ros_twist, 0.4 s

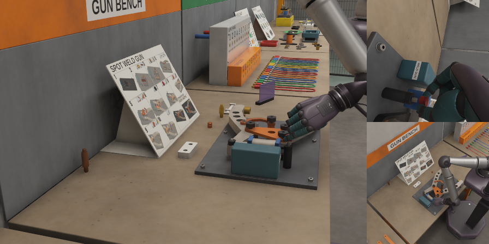R 262 381 101, 68 -29 -67, 40 92 1, 4, tips 17 32 124, 15 60 126, 7 44 66, -10 42 59, -22 41 53. Base. Camera 192 1428 487, 31 -90 -32, -95 -32 -1

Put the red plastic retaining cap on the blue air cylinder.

twist: {linear: {x: 0.001, y: 0.001, z: -0.018}, angular: {x: 0.00, y: 0.00, z: 0.00}}
gripper: {position: 0.000}
thumb: {thumb_x: 0.000, thumb_y: 0.000, thumb_z: 0.000}
index: {index_x: 0.000, index_y: 0.000, index_z: 0.000}
middle: {middle_x: 0.000, middle_y: 0.000, middle_z: 0.000}
ring: {ring_x: 0.000, ring_y: 0.000, ring_z: 0.000}
little: {little_x: 0.000, little_y: 0.000, little_z: 0.000}
cmd_vel: {linear: {x: 0.000, y: 0.000}, angular: {z: 0.000}}
